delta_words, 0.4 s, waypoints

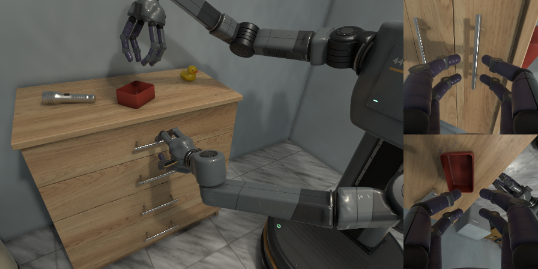R -185 223 783, -17 97 -19, 91 8 -42, 34, tips 22 -27 176, 22 26 176, -22 26 176, -22 -26 176. L -98 493 670, -54 34 77, -20 -94 28, 39, tips 22 29 176, 22 -29 176, -22 -29 176, -22 29 176. Camera 539, 3 54 84, 100 -6 0

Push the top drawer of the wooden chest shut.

R right 0 tipaway 0 open 1t500500500i500500500m500500500r500499500 L right 27 up 5 near 44 tipaway 0 open 1t500501500i500500500m500500500r500500500
